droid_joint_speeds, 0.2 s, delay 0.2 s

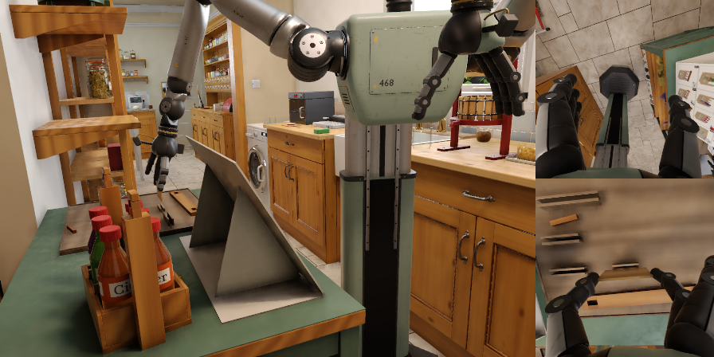R joints 21 134 -126 111 17 8 -131, -70 -699 948, 11 -25 -96, -93 -37 -1, 75, tips 0 -47 145, 23 104 128, 0 46 148, -23 104 128. L joints 128 3 -105 90 -77 37 -94, 484 -42 1175, 0 0 -100, 0 -100 0, 126, tips 0 76 145, 23 -74 147, 0 -74 147, -23 -74 147. Torso joints 780. Base. Camera 1130 -383 1227, -97 2 -23, 3 100 -5

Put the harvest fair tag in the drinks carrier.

[-0.27, 0.09, 0.65, 0.26, -0.37, -0.14, 0.22, 0.52, 0.000, 0.000, 0.000, 0.000, 0.000, 0.000, 0.000, 0.000, 0.000, 0.000, 0.000, 0.000, -0.01, 0.00, 0.00, 0.00, 0.01, -0.01, 0.00, 0.00, 0.000, 0.000, 0.000, 0.000, 0.000, 0.000, 0.000, 0.000, 0.000, 0.000, 0.000, 0.000, 0.006, 0.000, 0.000, 0.00]
